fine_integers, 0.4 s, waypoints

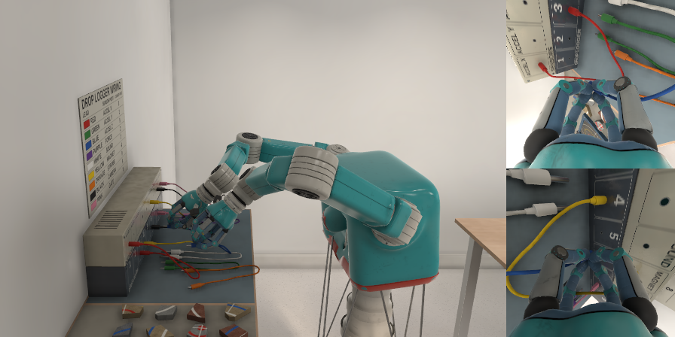R 628 -37 72, 73 -5 -68, 42 -74 52, 2, tips 0 -11 120, 6 0 117, 0 4 116, -14 0 121. L 551 164 107, 71 13 -69, -34 -80 -50, 5, tips 0 12 120, 5 0 117, 0 -6 117, -13 0 121. Base. Camera 521 1291 650, -10 -95 -29, -100 10 2
62796,-3656,7205,24458,9025,10397,160,0,-1093,11957,621,0,11667,0,408,11607,-1350,0,12107,55085,16375,10697,-24924,7399,-9925,540,0,1232,11993,482,0,11681,0,-648,11746,-1332,0,12090,0,0,0

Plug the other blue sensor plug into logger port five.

64559,-2905,5007,24456,9017,10424,0,0,-88,11350,-389,0,11063,0,-399,11103,656,0,10901,56955,16588,11449,-23894,9836,-11175,0,0,329,11457,-392,0,11162,0,347,11121,375,0,11000,5,-1,1
